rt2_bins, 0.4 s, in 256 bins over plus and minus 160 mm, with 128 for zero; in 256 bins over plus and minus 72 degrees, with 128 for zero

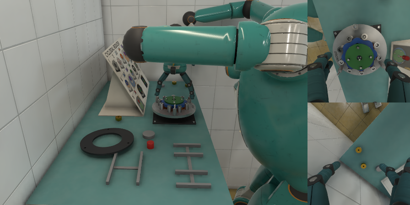R 473 -386 123, 0 0 -100, 31 95 0, 118, tips 0 -54 145, 12 105 127, -12 58 146. L 393 -24 98, -1 -1 -100, 97 26 -2, 126, tips 0 72 146, 12 -72 147, -12 -72 147. Base. Camera 41 829 452, 43 -81 -39, -89 -46 0

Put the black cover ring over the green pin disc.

0 127 128 131 128 128 128 39 128 126 128 128 96 144 128 121 128 130 134 128 128 128 121 10 128 120 128 128 135 128 128 135 128 128 128 128
